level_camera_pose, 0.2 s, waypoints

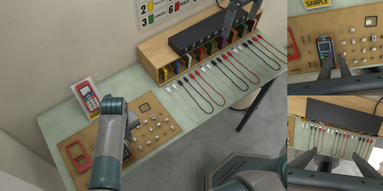R 305 629 680, 0 100 0, 80 0 60, 128. L -129 860 330, 0 100 0, 85 0 53, 22. Base. Camera 904, -6 85 53, 100 7 0
R576657420500600500580500560128 L468715333500600500585500553022 B500500500

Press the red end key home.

L468717333499600500585501553022
